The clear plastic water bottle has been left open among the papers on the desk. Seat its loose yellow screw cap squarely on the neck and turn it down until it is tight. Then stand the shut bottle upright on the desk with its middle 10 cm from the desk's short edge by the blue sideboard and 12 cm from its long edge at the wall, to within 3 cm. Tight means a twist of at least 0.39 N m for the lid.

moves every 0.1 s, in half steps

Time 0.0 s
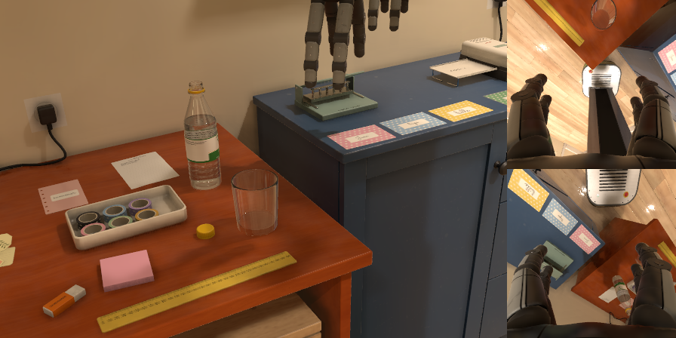C526 R558553522500600500466500406126t518426647i518574647m482574647r482426647e627518500 L525553451500600500534500594126t518574647i518426647m482426647r482574647e584518410

R502500500 L502500500
R502504500 L502504500
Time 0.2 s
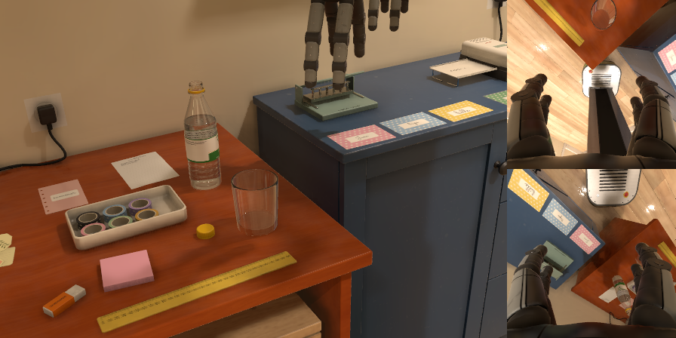C526 R558553522500600500466500406126t518426647i518574647m482574647r482426647e627518500 L525553451500600500534500594126t518574647i518426647m482426647r482574647e584518410

R502516498e500518500 L502516500e500518500
R500532498e500534500 L500532498e500534500
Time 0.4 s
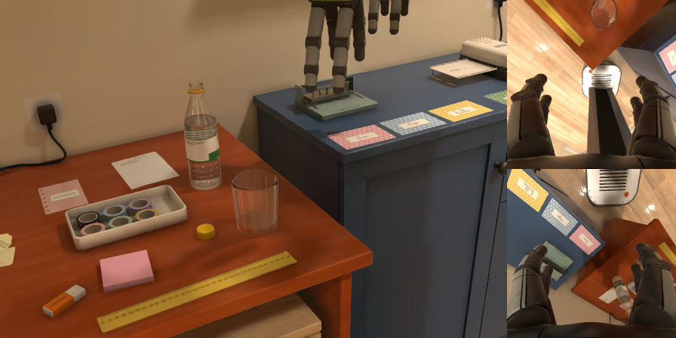C526 R558555522500600500466500406126t518426647i518574647m482574647r482426647e627520500 L525555451500600500534500594126t518574647i518426647m482426647r482574647e584520410

R500548500e500546500 L500548498e500546500
R502552500e500552500 L502552500e500550500
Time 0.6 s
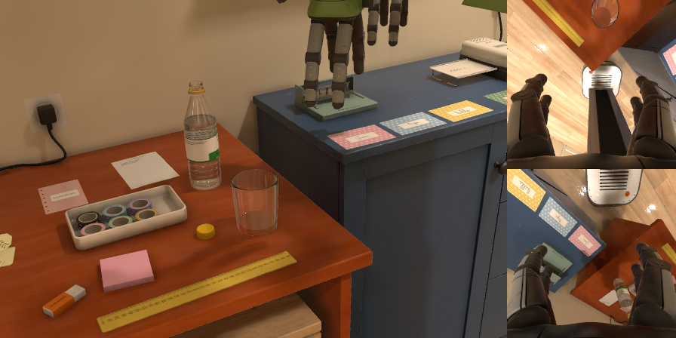C526 R558561522500600500466500406126t518426647i518574647m482574647r482426647e627525500 L525561451500600500534500594126t518574647i518426647m482426647r482574647e584525410

R502552498e502552500 L502552500e500552500
R502546498e500546500 L502546500e500548500
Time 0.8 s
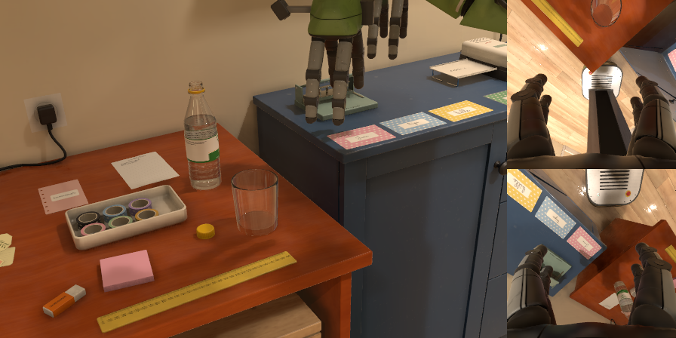C526 R558567522500600500466500406126t518426647i518574647m482574647r482426647e627530500 L525567451500600500534500594126t518574647i518426647m482426647r482574647e584530410

R502542500e500544500 L502542500e500544500
R502542500e500544500 L502542500e500544500
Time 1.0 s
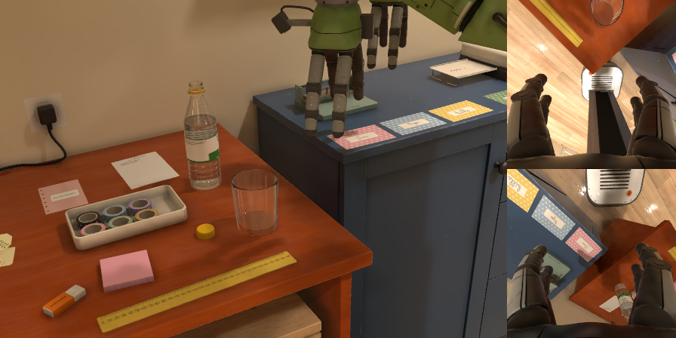C526 R558571522500600500466500406126t518426647i518574647m482574647r482426647e627535500 L525571451500600500534500594126t518574647i518426647m482426647r482574647e584535410

R500538500e500540500 L502538498e500540500
R500524500e498528502 L500524498e498528502
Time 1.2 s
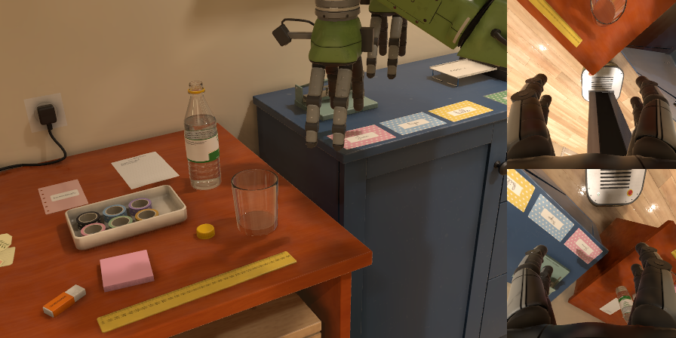C526 R558575522500600500466500406126t518426647i518574647m482574647r482426647e627539500 L525575451500600500534500594126t518574647i518426647m482426647r482574647e584540410

Re500512500 Le500510500
Re500502500 Le500502500
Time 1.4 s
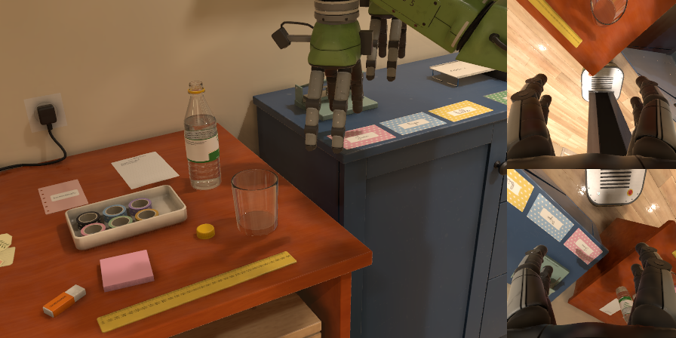C526 R558575522500600500466500406126t518426647i518574647m482574647r482426647e626541500 L525575451500600500534500594126t518574647i518426647m482426647r482574647e584541410

hold
hold
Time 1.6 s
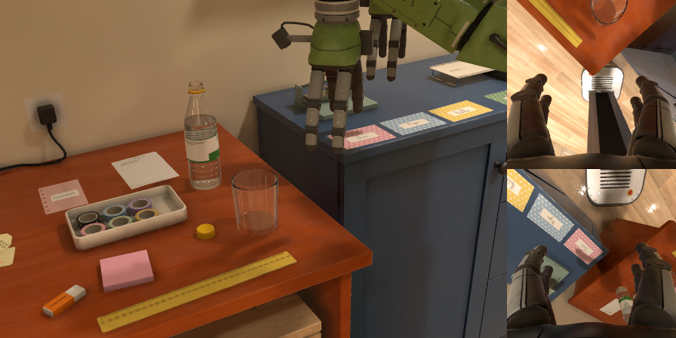C526 R558575522500600500466500406126t518426647i518574647m482574647r482426647e626541500 L525576451500600500534500594126t518574647i518426647m482426647r482574647e584541410

R502500498 L502500500
R502502502502498500500t500504500i500496500m500496500r500504500 L500502502500498500500t500495500i500505500m500505500r500495500
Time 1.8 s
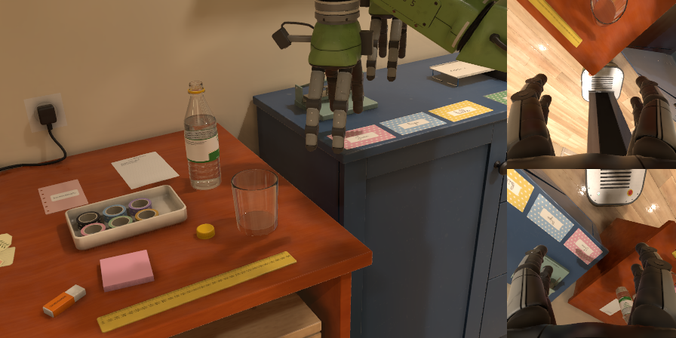C526 R558575522500600500466500406126t518426647i518574647m482574647r482426647e627541500 L525576451500600500534500594126t518574647i518426647m482426647r482574647e584541410

R503508508506496498500t500510500i500490500m500490500r500510500 L496504502500492500500t500490500i500510500m500510500r500490500
R503514516510492497500t500512500i500489500m500489500r500511500 L492506505500484500500t500488500i500512500m500512500r500488500
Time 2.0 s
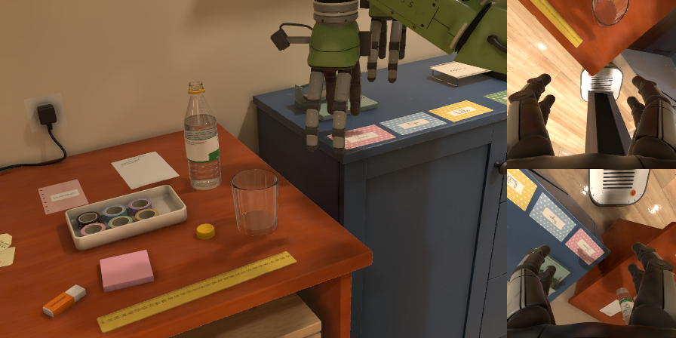C526 R559576523501600502467502406121t518431647i518569647m482569647r482431647e627541500 L525576451500600500532500595121t518568647i518432647m482432647r482568647e584541411

R504518522514486495500t500510500i500489500m500489500r500511500 L486504507500476500500t500490500i500511500m500511500r500489500
R504520528518482493500t500507500i500490500m500490500r500510500 L483502509500470500500t500493500i500511500m500511500r500489500
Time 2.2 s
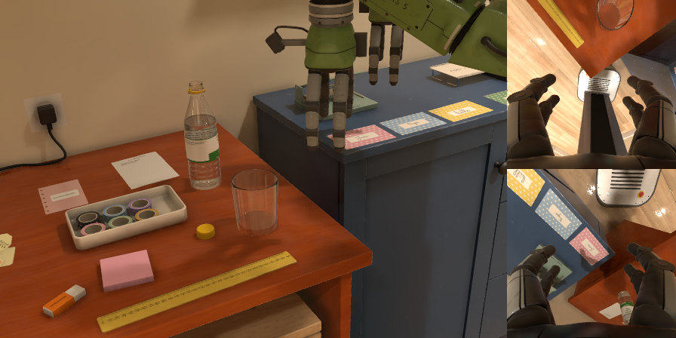C526 R559578525502600506472507404106t518439647i518561647m482561647r482439647e626542500 L523577452500600500524500597106t518561647i518439647m482439647r482561647e582542412

R504524534521480492500t500505500i500496500m500496500r500504500 L479502512500464502500t500495500i500511500m500511500r500489500
R503526540525478490500t500505500i500496500m500496500r500504500 L475506514500458502500t500495500i500511500m500511500r500489500
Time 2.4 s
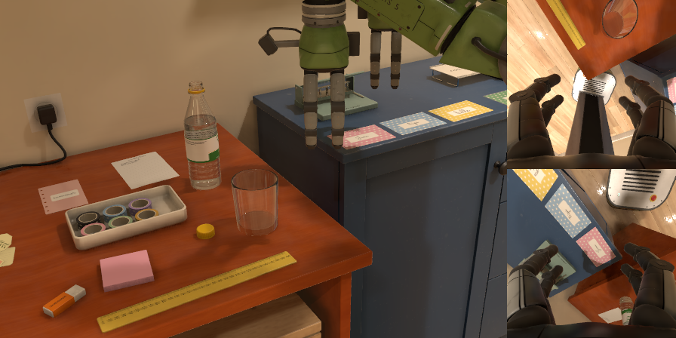C526 R559581530505599516481517403097t518444647i518556647m482556647r482444647e626544500 L520577453500600500507500600093t518556647i518448647m482448647r482552647e580542413

R499526546531472488500t500500501i500491501m500491501r500509501 L469508518500450500500t500494500i500511500m500511500r500489500
R496524548533468488500t500496500i500500499m500500499r500500499 L463508519500444500500t500493500i500511500m500511500r500489500
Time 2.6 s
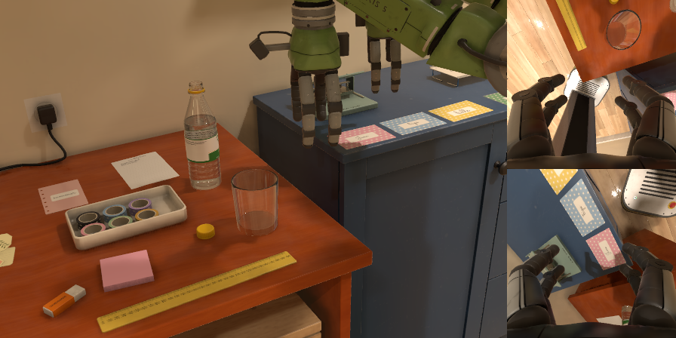C526 R559584536507596528493528404092t518444648i518552647m482552647r482448647e626546500 L516578455501600499488501599082t518552647i518454647m482454647r482546647e577543415

R490522553537464487500t500501499i500500499m500500499r500500499 L459508519500442500500t500492500i500512500m500512500r500488500
R484518555539460485500t500512500i500486500m500486500r500514500 L459508519502440502500t500491500i500512500m500512500r500488500e467502520
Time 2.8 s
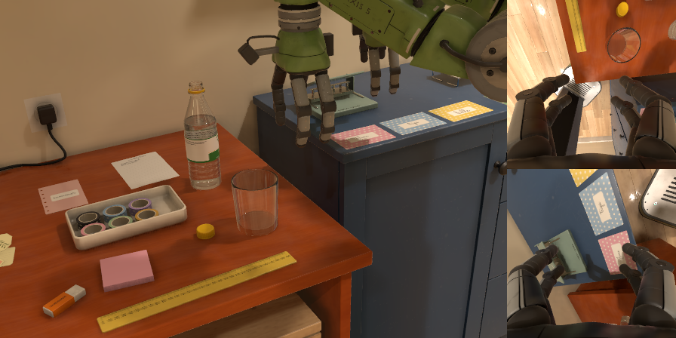C526 R558586542508591541507541409093t518444647i518553647m482553647r482447647e626548500 L512579458501600499467501594070t518547647i518461647m482461647r482539647e573544418

R476514554541456483500t500502500i500501500m500501500r500499500e500512502 L459508519502440502500t500491500i500512500m500512500r500488500e467500518
R468508551543454483500t500499500e500512502 L459508517500440502500t500491500i500505500m500505500r500495500e465496521
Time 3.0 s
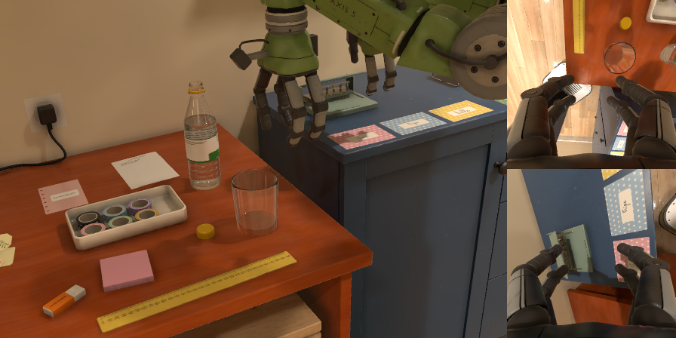C526 R555587547507586551520549415080t518450647i518546647m482546647r482454647e626550501 L509580459501600500452500588060t518543647i518467647m482467647r482533647e569543420

R459504543543452483500i500508499m500508499r500492499e502506502 L457508515500440502500t500490500i500504500m500504500r500496500e465496521
R452500536543450481500 L457510515500440502500t500495499i500503499m500503499r500497499e467494518
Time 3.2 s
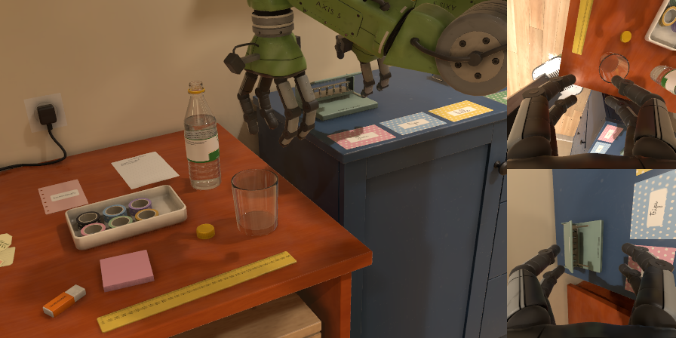C526 R550588553501574567542561433091t518446647i518553647m482553647r482446647e625551501 L503581461501600499430501571050t518535647i518469647m482469647r482531647e565543422

R444496526543450481500e500504502 L455510515500440502500t500490497i500518495m500518495r500482495e465496519
R439496517543448483500e500500502 L455512515500440502500t500497500i500501500m500501500r500499500e463504519
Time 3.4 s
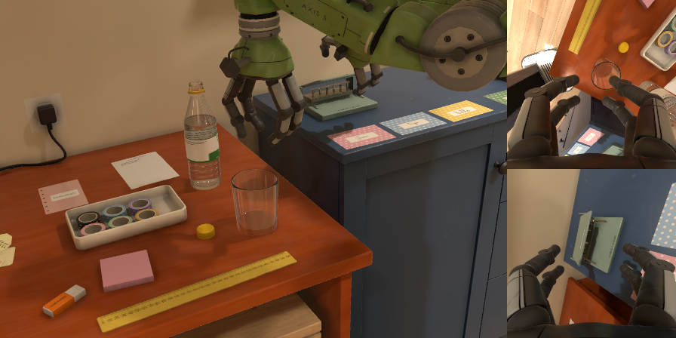C526 R545587555495566575553565446092t518446647i518554646m482554646r482446646e625551501 L499582463501600499419501559042t518533646i518474646m482474646r482526646e561542424

R432494505543448483500 L455512513500438502500i500498501m500498501r500502501
R429494493543448483500 L457514513502438502500t500499501i500492502m500492502r500508502
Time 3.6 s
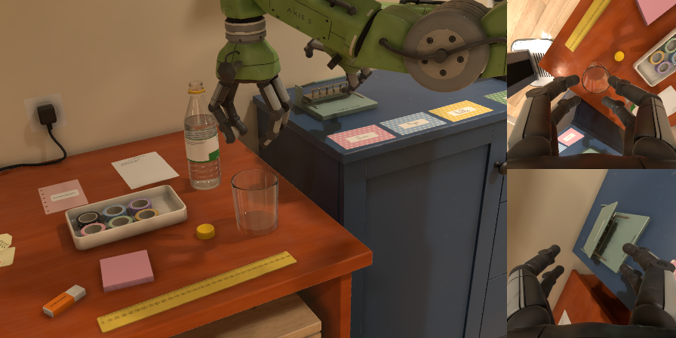C526 R535586557482552584569567473092t518446647i518554646m482554646r482446646e624552502 L493584465501600499406501534041t518531646i518474646m482474646r482526646e557543427

R425492484543446481500 L455514511502440502500
R422494472541446481500 L455516509500440502500
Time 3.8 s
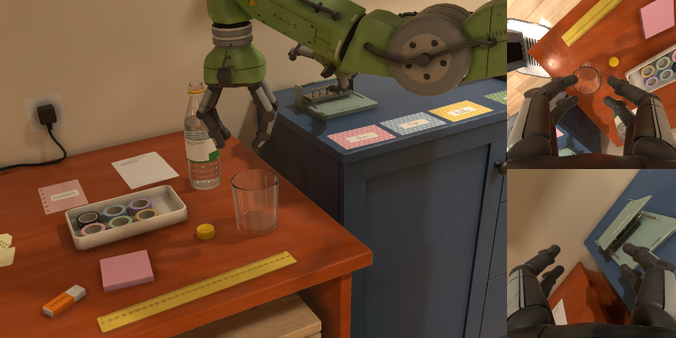C526 R527585555469540586577564497092t518446647i518554646m482554646r482446646e623553502 L488586466501600500401501512042t518529646i518472646m482472646r482528646e553544429

R419496460541446481500 L457516509500440502500
R418500446541446483500 L458518507500440502500
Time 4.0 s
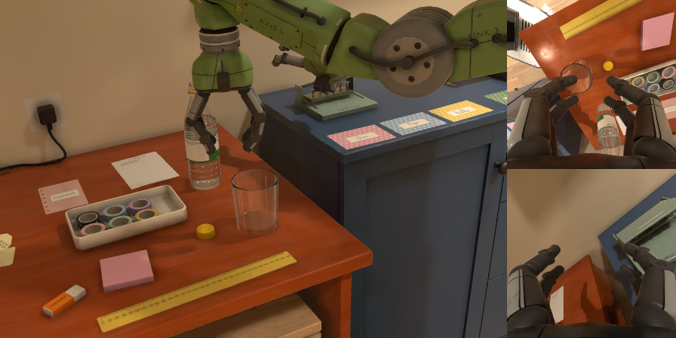C526 R520585552459533585579559515092t518446647i518554646m482554646r482446646e622555502 L484588467501600499400501496042t518529646i518471647m482471647r482529647e548545431

R421504434541444483500 L458518505500440502500
R424508425541444483500 L460520505500440502500
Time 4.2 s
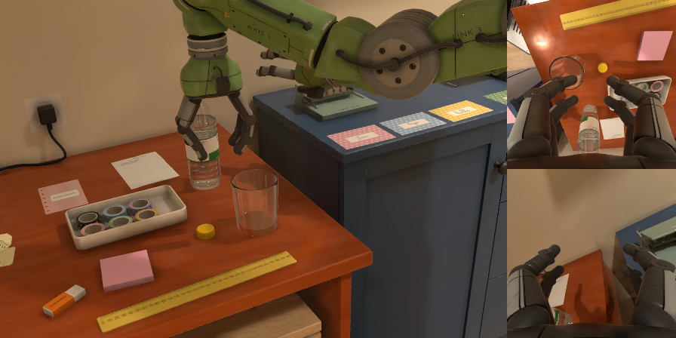C526 R509585543442522578577547544092t518446647i518554646m482554646r482446646e621556502 L478590468501600499405501469042t518529646i518471647m482471647r482529647e544546432

R430514419539446483500 L462520505500444502500
R440518414537450483500 L468522502500448502500
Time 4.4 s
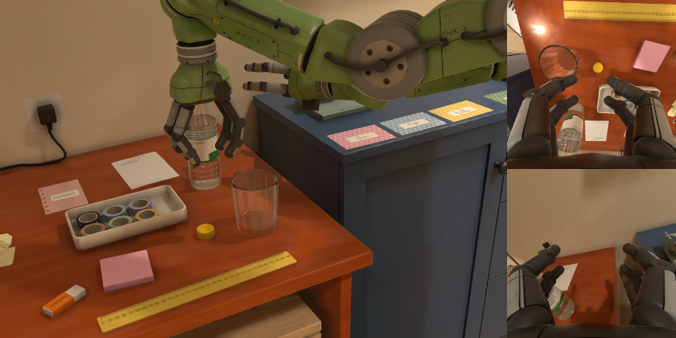C526 R503586536432517571571538559092t518446647i518554646m482554646r482446646e620558502 L475592468501600499411501454042t518529646i518471647m482471647r482529647e541546433

R449520413533452486500 L472522500502452502500
R458520417529456488500 L476520500502456502500
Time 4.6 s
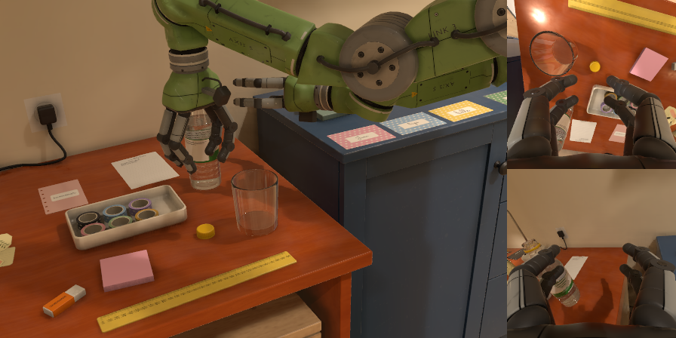C526 R495589525420513558559523577092t518446647i518554646m482554646r482446646e619559502 L471595469501600500423501436042t518529646i518471647m482471647r482529647e539547434

R466522422525462488500 L480518499500460502500
R475520430523466490500 L486516499500466502500
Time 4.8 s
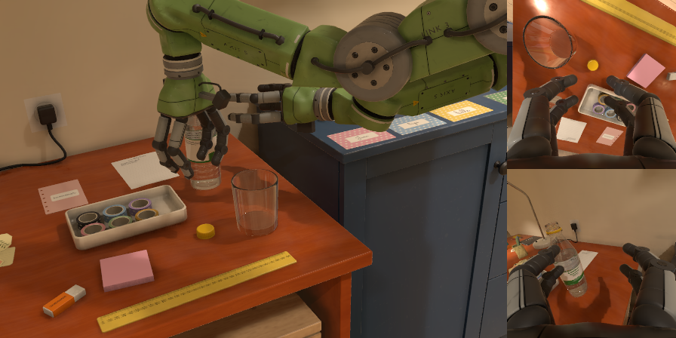C526 R492591517414511549550513586092t518446647i518554646m482554646r482446646e618560501 L469597469501600500433500426042t518529646i518471647m482471647r482529647e537547434

R481518439520470493500 L490514499500470502500
R486516449516476493500 L492512499500476502500
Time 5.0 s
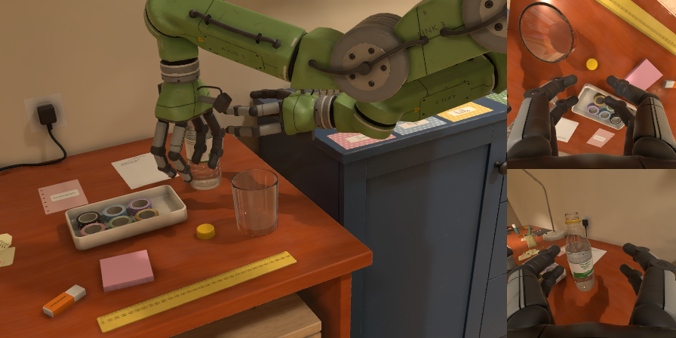C526 R489593510409510541542506591092t518446647i518554646m482554646r482446646e618560501 L468599469500600500441500419042t518529646i518471647m482471647r482529647e536547434

R491512461512482495500 L494510498500482500500
R496510472508486495500 L496506498500488500500
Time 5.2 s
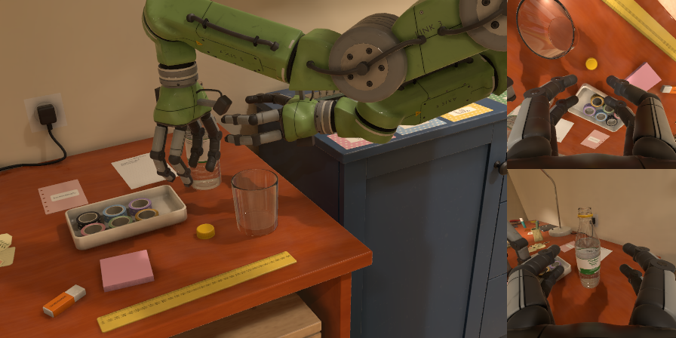C526 R488595506407510536536501593092t518446647i518554646m482554646r482446646e617561501 L467600468501600500446500416042t518529646i518471647m482471647r482529647e535547434

R499504484504492498500
hold
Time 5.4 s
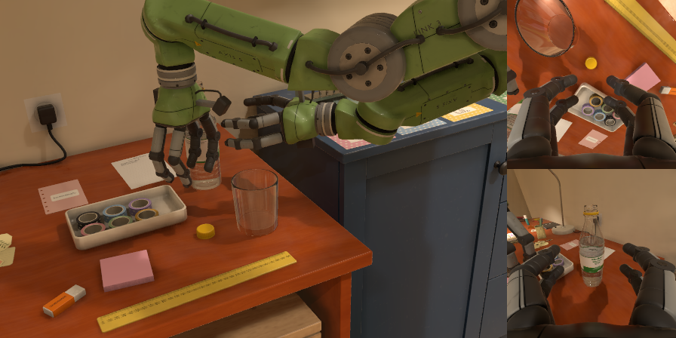C526 R488595505407511534534500594092t518446647i518554646m482554646r482446646e617561501 L466600468500600499447500415042t518529646i518471647m482471647r482529647e535547435

hold
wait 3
R502498500 L504498500
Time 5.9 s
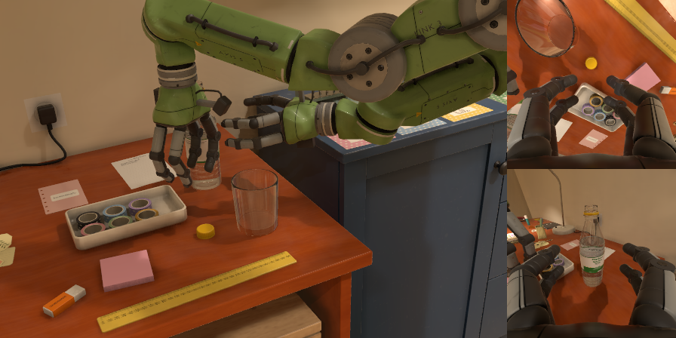C526 R488595505407511534534500594092t518446647i518554646m482554646r482446646e617561501 L467600468500600500447500415042t518529646i518471647m482471647r482529647e535547435

hold
hold
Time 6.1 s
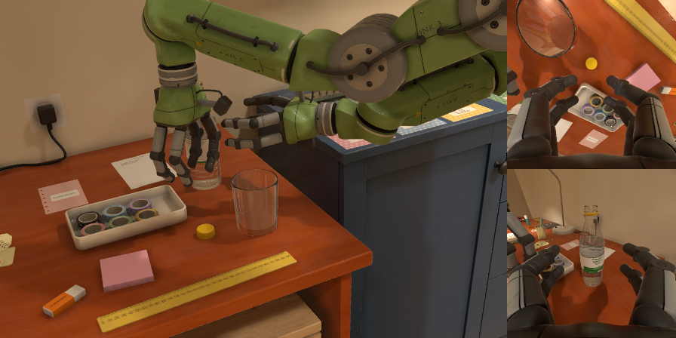C526 R488595505407511534534500594092t518446647i518554646m482554646r482446646e617561501 L467600468500600500447500415042t518529646i518471647m482471647r482529647e535547434

R502498500
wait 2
R496498502 L502506500
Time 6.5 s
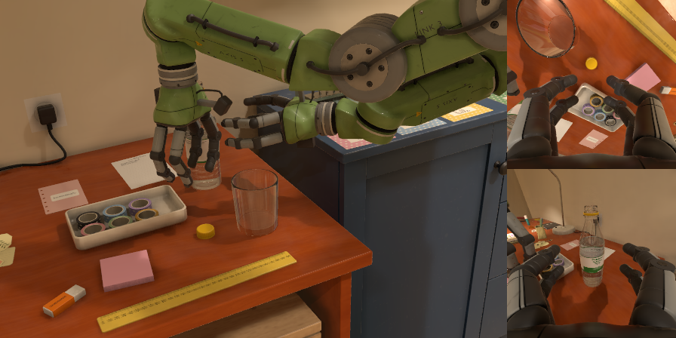C526 R488595505407511534534500594092t518446647i518554646m482554646r482446646e617561501 L467600468500600500447500415042t518529646i518471647m482471647r482529647e535547434

R490500505 L504514500
R481502509 L504528500
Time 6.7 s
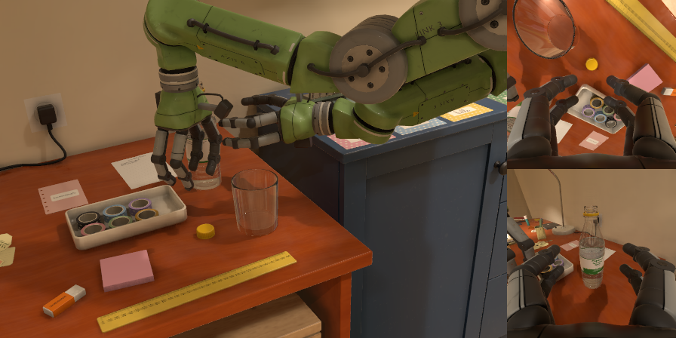C526 R486595506407511534534500594092t518446647i518554646m482554646r482446646e616561501 L467603468500600500447500415042t518529646i518471647m482471647r482529647e535548434

R471504512 L502540498
R463504513 L502550500502502500500
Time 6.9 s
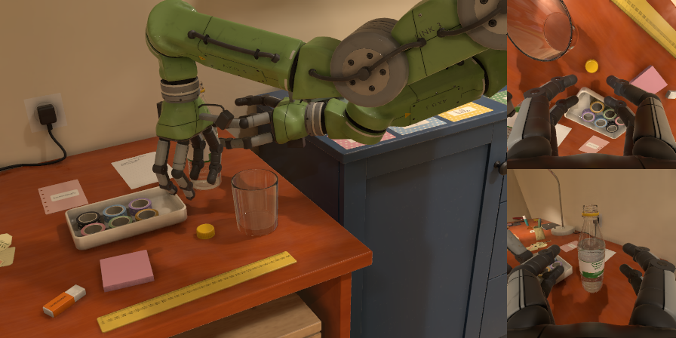C526 R483596507407511534534500594092t518446647i518554646m482554646r482446646e613561500 L467608468501600499447500415042t518529646i518471647m482471647r482529647e536549434

R463504515e468516496 L502554500502504502500e500504498
R463502515 L502552500
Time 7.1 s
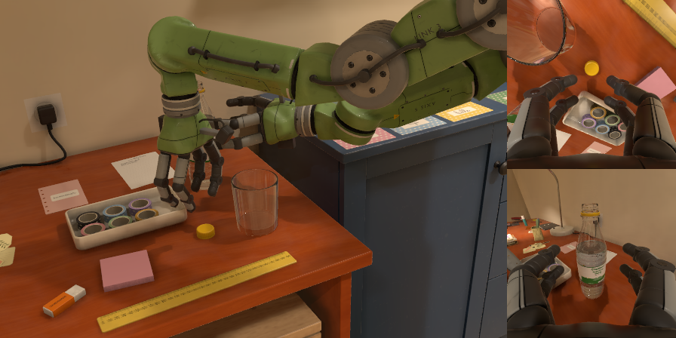C526 R479596509407511534534500594092t518446647i518554646m482554646r482446646e610563500 L467614469501600500445500416042t518529646i518471647m482471647r482529647e536549434

R467502512 L504548500500502502500
R471502512 L504542500
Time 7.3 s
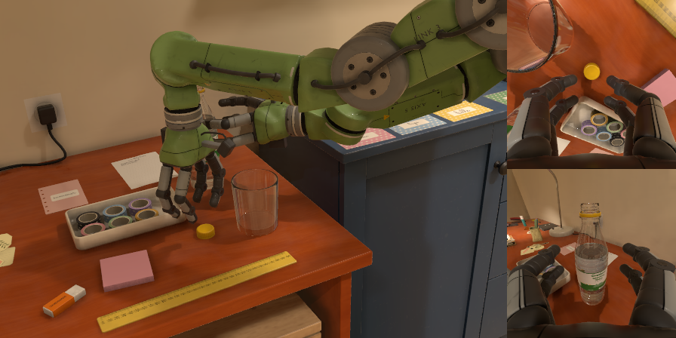C526 R475596511407510534534500594092t518446647i518554646m482554646r482446646e606564500 L467619468500600500445500417042t518529646i518471647m482471647r482529647e536550434

R473502510 L504538500500502500500
R477502508 L502532500
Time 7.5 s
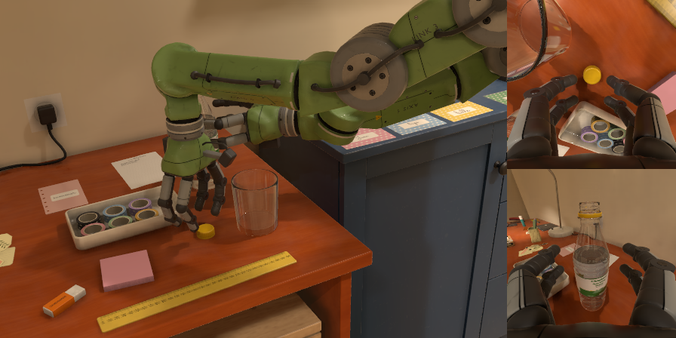C526 R472597511407511534534500594092t518446647i518554646m482554646r482446646e603563500 L467622469501600500445500417042t518529646i518471647m482471647r482529647e536550434

R480500507 L502526498500502502500
R486502505 L502520498
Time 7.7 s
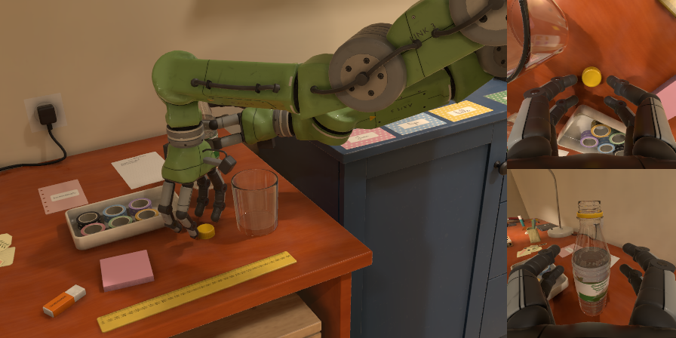C526 R470597512407511534534500594092t518446647i518554646m482554646r482446646e601563499 L467625469500600500444500417042t518529646i518471647m482471647r482529647e535550435

R490498503 L504516500
R496498502
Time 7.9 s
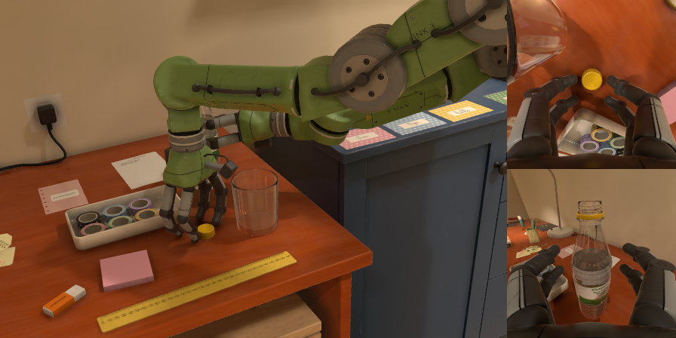C526 R468597513407511534534500594092t518446647i518554646m482554646r482446646e600563499 L467627469500600500444500417042t518529646i518471647m482471646r482529647e536551435

L502500500
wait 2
L500500500
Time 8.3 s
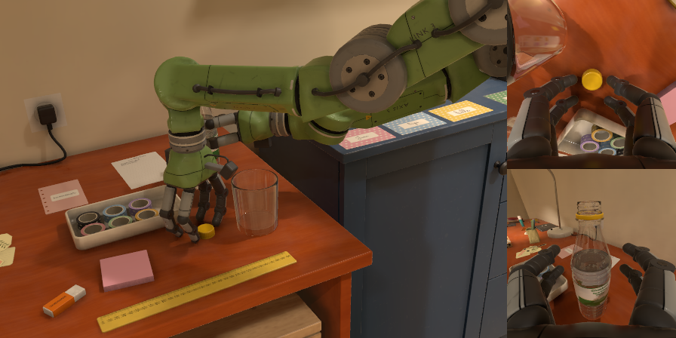C526 R468597513407511534534500594092t518446647i518554646m482554646r482446646e599563499 L467627469500600500444500417042t518529646i518471647m482471646r482529647e536551435

L498500500
hold
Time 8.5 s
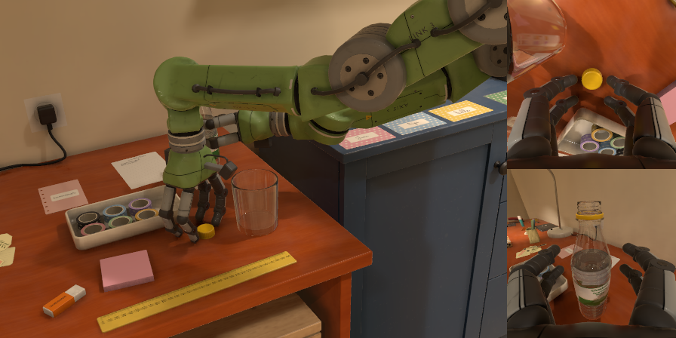C526 R469597513407511534534500594092t518446647i518554646m482554646r482446646e599563499 L467627469500600500444500417042t518529646i518471646m482471646r482529647e535550435

hold
hold
Rt500507499i500494500m500494500r500506500 Lt500496500i500505500m500505500r500495500
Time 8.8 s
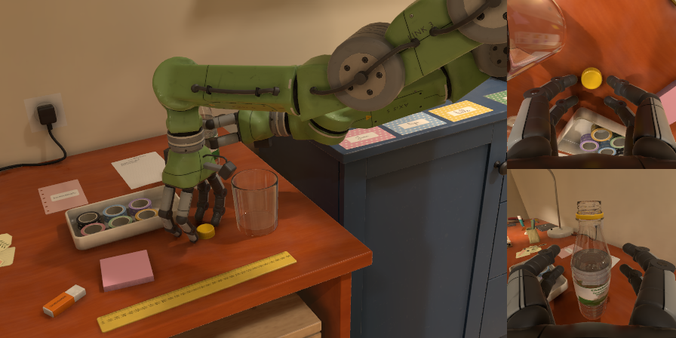C526 R469597513407511534534500594092t518446647i518554646m482554646r482446646e599563499 L467627469500600500444500417042t518529646i518471646m482471646r482529647e535550435

hold
Rt500505500i500494500m500494500r500506500 Lt500496500r500495500
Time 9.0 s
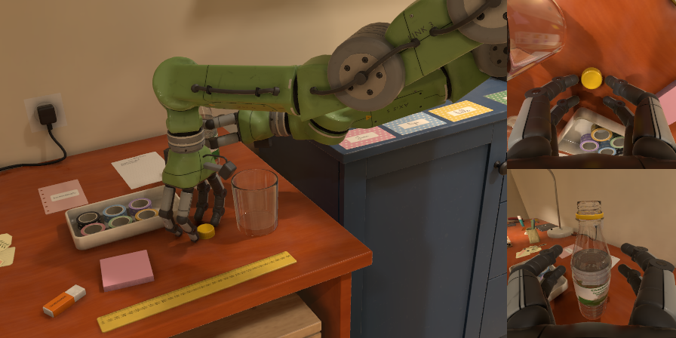C526 R469597513407511534534500594085t518450646i518551646m482551646r482449646e599563499 L467627469500600500444500417038t518527646i518473646m482473646r482527647e535550435

Ri500494500m500494500r500506500 Lt500496500i500505500m500505500r500495500
Ri500494500m500494500r500506500 Lt500496500i500505500m500505500r500495500
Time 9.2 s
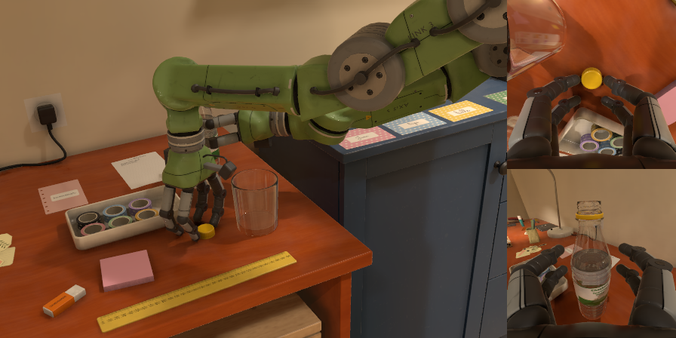C526 R469597513407511534534500594079t518453647i518547646m482547646r482453646e599563499 L467627469500600500444500417032t518524646i518476646m482476646r482523646e535550435

Rt500501500i500494500m500494500r500506500 Lt500496500i500505500m500505500r500495500
Rt500503500i500495500m500495500r500505500 Lt500501500i500500501m500505500r500495500
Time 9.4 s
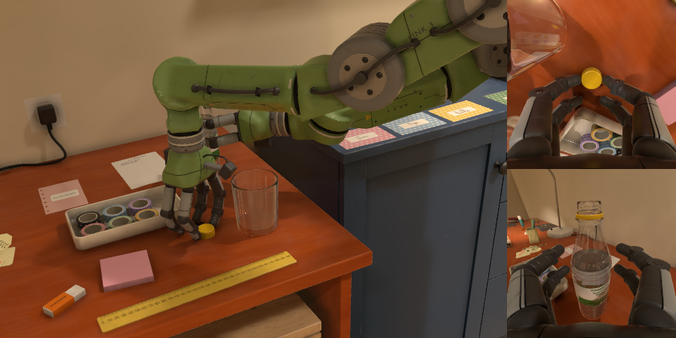C526 R469597513407511534534500594075t518453647i518543646m482543646r482457646e599563499 L467627469500600500444500417029t518522647i518477647m482479646r482520646e535550435

Rt500503500i500495500m500495500r500505500 Lt500501500i500499500m500505500r500495500
Rt500504500i500495500m500495500r500505500 Lm500505500r500495500
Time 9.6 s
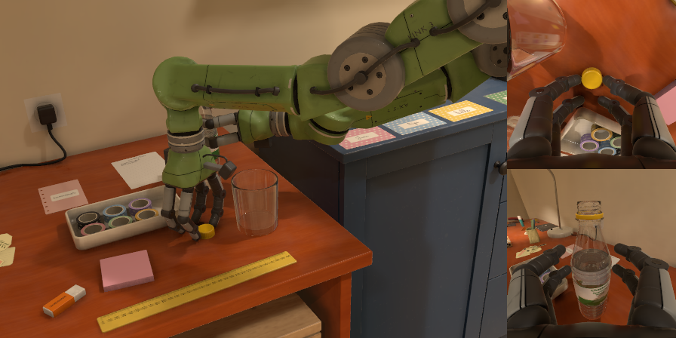C526 R469597513407511534534500594070t518455647i518541646m482541646r482459646e599563499 L467627469500600500444500417030t518524647i518477647m482482646r482517647e535550435

Rt500505500i500495500m500495500r500505500 Lm500505500r500495500
Rt500505500i500495500m500495500r500505500 Lm500505500r500495500
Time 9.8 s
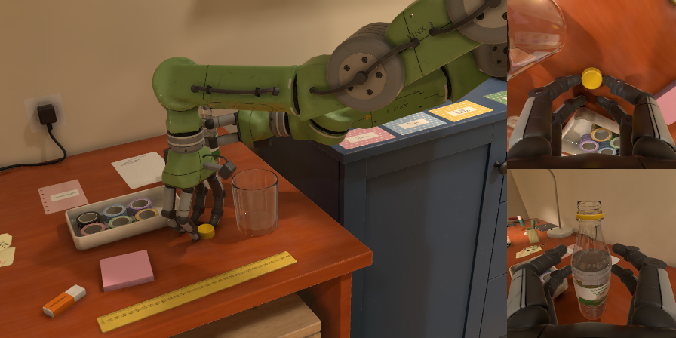C526 R468597513407511534534500594066t518457647i518538646m482539646r482461646e599563499 L467627469500600500444500417031t518524647i518477647m482484646r482515647e535550435

Rt500505500i500495500m500500501r500499500 Lm500505500r500495500
Rt500505500i500495500r500499500 Lm500505500r500495500
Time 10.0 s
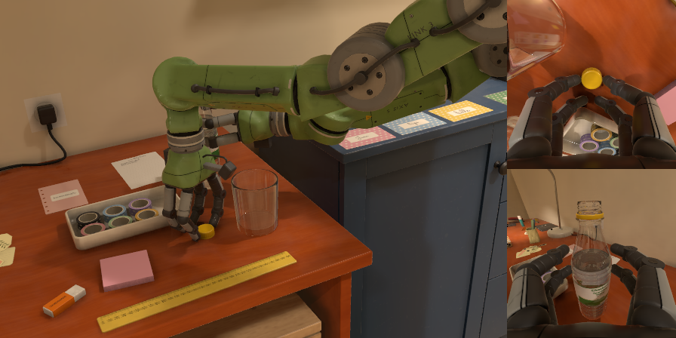C526 R468597513407511534534500594058t518461647i518535646m482538647r482461646e599563499 L467627469500600500444500417031t518524647i518477647m482488647r482512647e535550435

Rt500505500i500495500 Lm500505500r500495500
Rt500505500i500495500 Lm500505500r500495500
